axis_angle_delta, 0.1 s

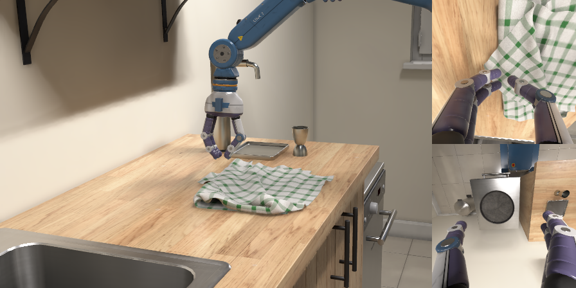R 532 -233 1334, 0 0 -100, 0 100 0, 126, tips 0 -75 146, 12 74 147, -12 74 147. L 647 426 982, 4 11 -99, -100 -3 -4, 9, tips 0 15 145, 12 -13 147, -12 -11 147. Camera 76 1709 1340, 40 -88 -23, -91 -41 -4

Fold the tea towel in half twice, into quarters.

right position: 0.0 0.0 0.0
left position: 1.1 -0.6 -0.1; rotation: 0.10 0.03 -0.99 12.6; gripper: 3.7; thumb: 0.0 1.4 0.0; index: 0.0 -1.4 0.0; middle: 0.0 -1.5 0.0
